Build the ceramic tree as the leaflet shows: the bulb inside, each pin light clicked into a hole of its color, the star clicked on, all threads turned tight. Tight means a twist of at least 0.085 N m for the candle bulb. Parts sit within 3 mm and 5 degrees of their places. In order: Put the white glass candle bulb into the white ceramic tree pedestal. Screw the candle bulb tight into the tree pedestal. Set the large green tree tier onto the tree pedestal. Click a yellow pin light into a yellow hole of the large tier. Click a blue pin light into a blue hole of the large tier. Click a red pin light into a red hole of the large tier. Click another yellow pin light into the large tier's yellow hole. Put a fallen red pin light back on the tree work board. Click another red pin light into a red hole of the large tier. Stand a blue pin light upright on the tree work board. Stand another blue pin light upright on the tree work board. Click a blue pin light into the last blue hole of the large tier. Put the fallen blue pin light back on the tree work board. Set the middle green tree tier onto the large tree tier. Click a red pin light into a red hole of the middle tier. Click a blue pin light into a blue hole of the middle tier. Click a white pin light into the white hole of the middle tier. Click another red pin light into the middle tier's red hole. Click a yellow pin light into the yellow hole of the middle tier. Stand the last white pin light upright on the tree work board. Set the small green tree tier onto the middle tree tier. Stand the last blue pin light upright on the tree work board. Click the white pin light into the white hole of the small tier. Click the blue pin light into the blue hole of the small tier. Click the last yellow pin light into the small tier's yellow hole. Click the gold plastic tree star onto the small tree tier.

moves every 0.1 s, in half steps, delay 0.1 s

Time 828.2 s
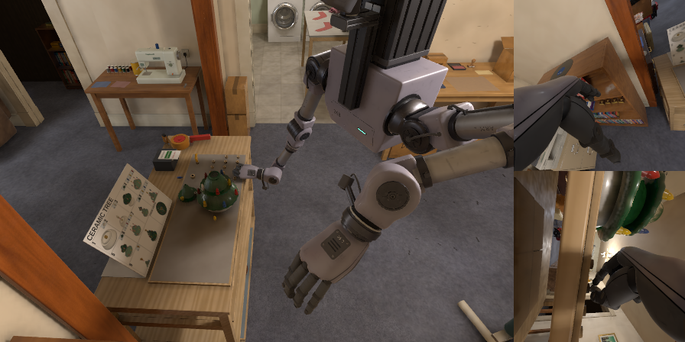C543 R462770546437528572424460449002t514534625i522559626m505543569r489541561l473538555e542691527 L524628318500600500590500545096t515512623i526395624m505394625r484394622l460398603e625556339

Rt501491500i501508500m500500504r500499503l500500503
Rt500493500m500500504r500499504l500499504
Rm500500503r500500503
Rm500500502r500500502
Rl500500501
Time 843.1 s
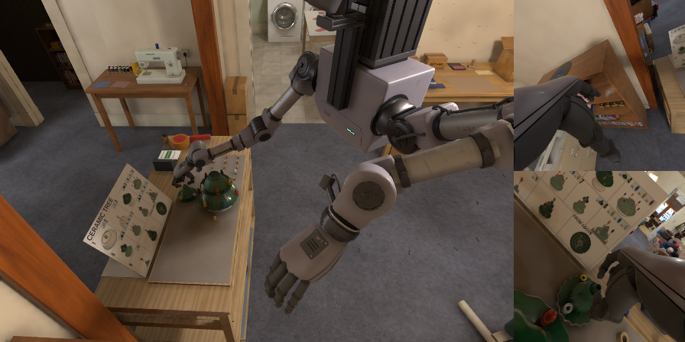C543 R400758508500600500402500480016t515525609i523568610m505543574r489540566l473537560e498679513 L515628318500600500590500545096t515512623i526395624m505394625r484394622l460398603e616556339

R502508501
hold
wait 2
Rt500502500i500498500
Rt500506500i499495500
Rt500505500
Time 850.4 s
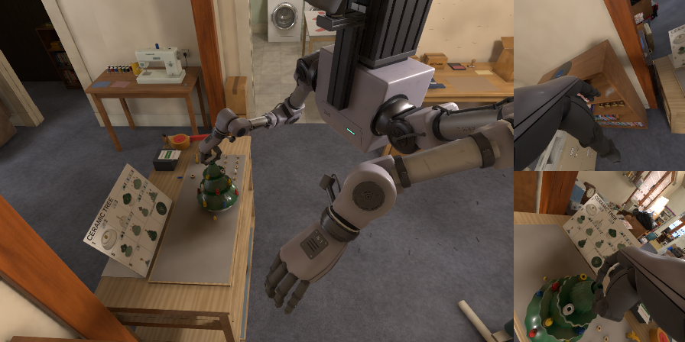C543 R441713498500600500407500463003t515533608i522557610m505545563r488543556l472539551e532682548 L515628318500600500590500545096t515512623i526395624m505394625r484394622l460398603e616556339

R500510500
R500506500
hold
hold
R500500500
Rt504511496i499487492l500501499
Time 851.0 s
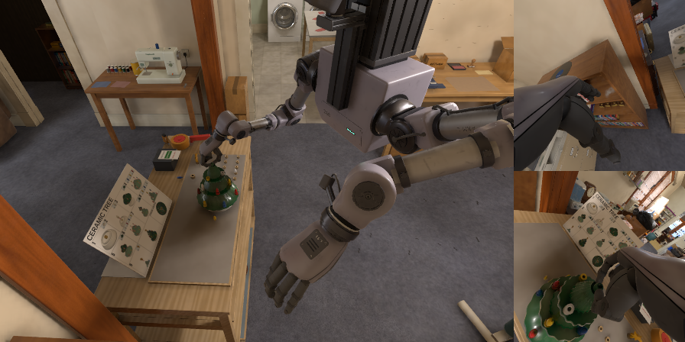C543 R441716498500600500407500463003t515533608i522557610m505545563r488543556l472539551e534683547 L515628318500600500590500545096t515512623i526395624m505394625r484394622l460398603e616556339

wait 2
R500502500t501506498i499493496
Rt499500500i500501500l500499501
hold
Rt500499500
Ri500501500
Rt500499500i500501500
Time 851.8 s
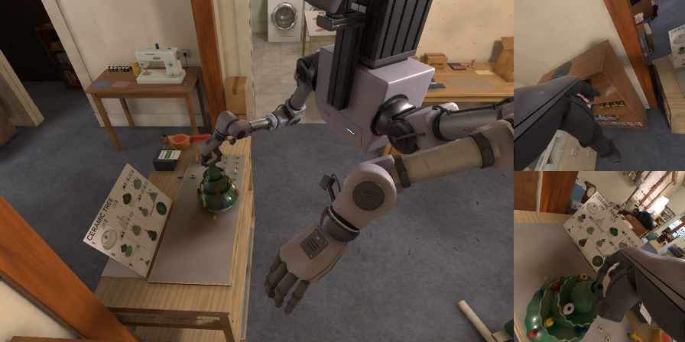C543 R441716498500600500407500463006t515531609i522559610m505545563r488543556l472539551e534683547 L515628318500600500590500545096t515512623i526395624m505394625r484394622l460398603e616556339

Rt500495500i501506500m500500501
Rt500490501i501510499m500499505r500498504l500499504
Rt501492500m500499506r500499505
Rt500497500i500505500m500500506r500499505l500499505
Rt500502499i500501500m500500506r500499506l500499504
Rm500500505l500499504
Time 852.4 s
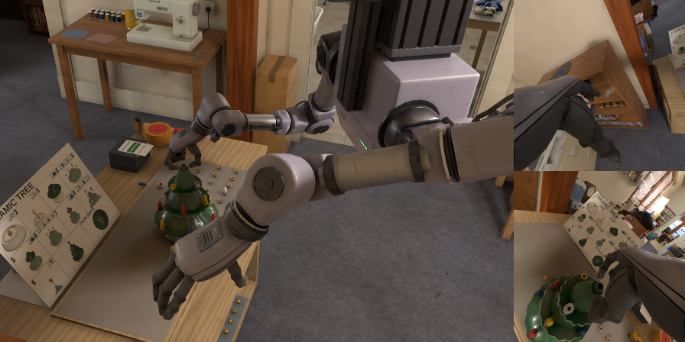C536 R454739575500600500401500484018t515523609i523569609m505544569r488542561l473538556e554706603 L486652384500600500597500524096t515512623i526395624m505394625r484394622l460398603e589580382

R498492504m500500504r500499504
R496480510r500499502
R491484528
R490506550
R493534568
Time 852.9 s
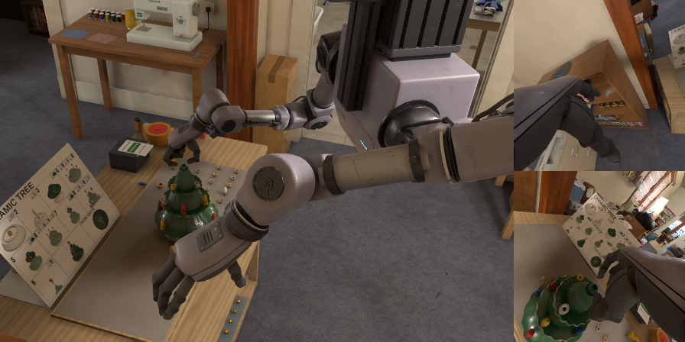C536 R452737579500600500401500484016t515525608i523568609m505544574r489540566l473537559e553700611 L486651384500600500597500524096t515512623i526395624m505394625r484394622l460398603e589580382

R501556580
R517570581500500502500
R537576576
R553574564
R564570553
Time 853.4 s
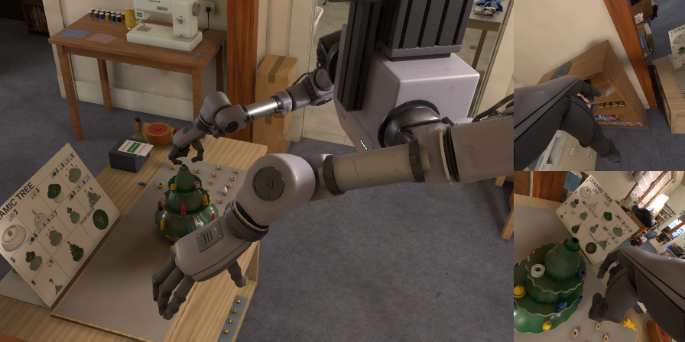C536 R457753599500600500401500484016t515525608i523568609m505544574r489540566l473537559e560689624 L486652384500600500597500524096t515512623i526395624m505394625r484394622l460398603e589580382

R567558535
R563550521
R548534510
R524516503
hold
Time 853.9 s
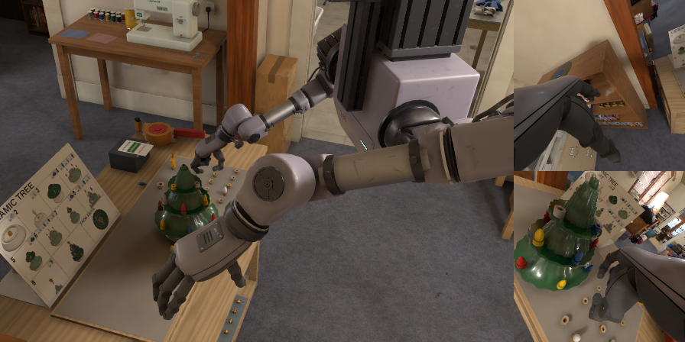C536 R471765606500600500401500484016t515525608i523568609m505544574r489540566l473537559e569686625 L486652384500600500597500524096t515512623i526395624m505394625r484394622l460398603e589580382

hold
hold
B500499501
B499494507
B499483519
R500500502 B498469533
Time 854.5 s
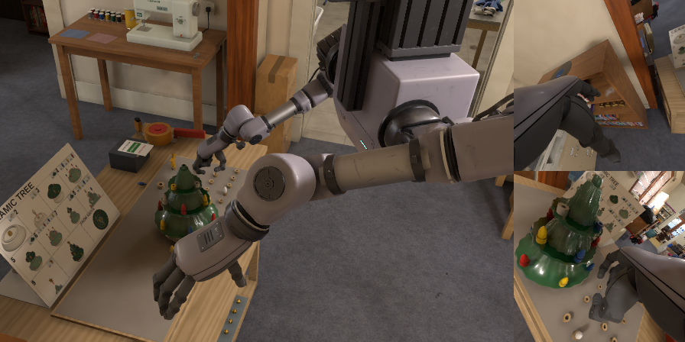C536 R471766606500600500401500483016t515525608i523568609m505544574r489540566l473537559e568686626 L487651384500600500597500524096t515512623i526395624m505394625r484394622l460398603e590580382

B498457546
B497447557
B497439565
B498435569
B498433572
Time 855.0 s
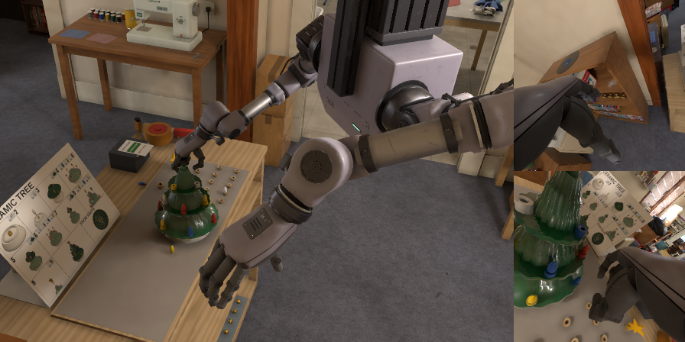C536 R451766608500600500406500467016t515525608i523568609m505544574r489540566l473537559e543686644 L504652392500600500591500541096t515512623i526395624m505394625r484394622l460398603e606580408

B498434572
B498438567
B498443562
B498451553
B498462541
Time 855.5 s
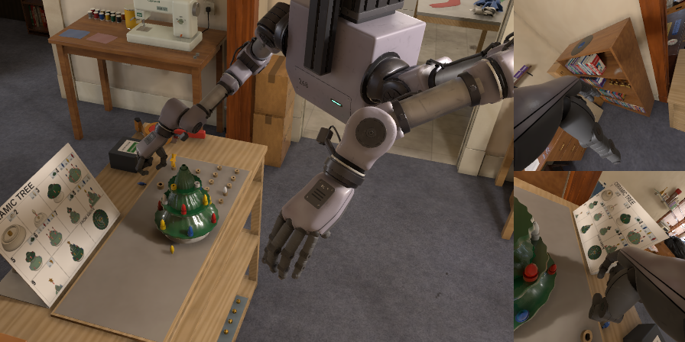C536 R420766604500600500417500445016t515525608i523568609m505544574r489540566l473537559e502686662 L526652408499600500579500562096t515512623i526395624m505394625r484394622l460398603e621580449

B499475528
B500488514
hold
hold
hold
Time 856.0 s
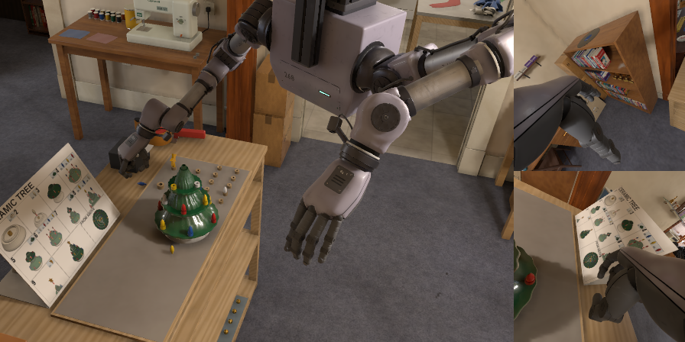C536 R410766601500600500422500437016t515525608i523568609m505544574r489540566l473537559e485686666 L532652415500600500573500569096t515512623i526395624m505394625r484394622l460398603e623580464

hold
hold
R497514516500496500500t500501500i500498500
R495530534500492500500t501500500i500499500
R490542550498488502500t501504499i500496499m500500499r500500499l500500499
